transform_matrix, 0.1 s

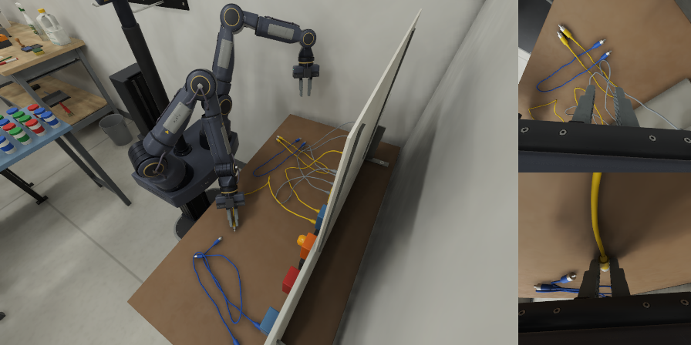R 382 -163 818, 41 -51 -76, 78 62 0, 13. L 379 465 1057, 17 -25 -95, 83 55 0, 25. Base. Camera 753 -469 1652, -39 53 -76, 85 53 -6
right matrix: -0.475 0.781 0.407 0.382 0.594 0.625 -0.506 -0.163 -0.650 0.001 -0.760 0.818; gripper: 0.013
left matrix: -0.528 0.833 0.165 0.379 0.795 0.554 -0.249 0.465 -0.299 0.000 -0.954 1.057; gripper: 0.025
base: 0.000 0.000 0.000

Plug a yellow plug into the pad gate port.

right matrix: -0.476 0.781 0.405 0.382 0.596 0.625 -0.504 -0.164 -0.646 0.001 -0.763 0.835; gripper: 0.000
left matrix: -0.528 0.833 0.165 0.380 0.795 0.554 -0.248 0.464 -0.298 0.000 -0.955 1.057
